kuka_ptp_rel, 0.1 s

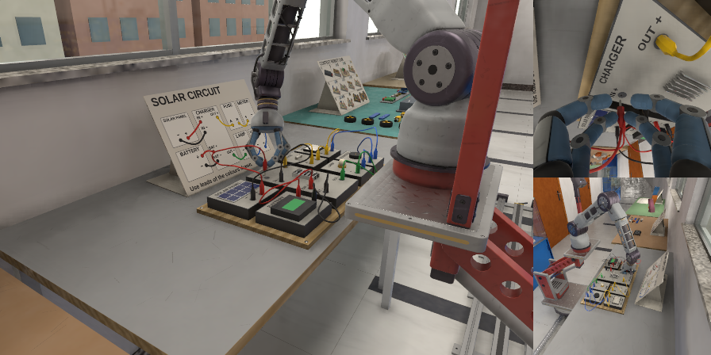R joints 21 48 105 -158 -49 -65, 690 -99 82, -22 38 -90, -89 -45 3, 22, tips 18 -20 130, 18 18 128, -18 10 147, -18 -14 146. Torso joints 496. Base. Camera 131 768 451, 50 -78 -37, -84 -54 -1

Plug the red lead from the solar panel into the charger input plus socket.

PTP_REL {A1 0.16, A2 0.23, A3 -0.20, A4 -0.07, A5 0.00, A6 -0.11}
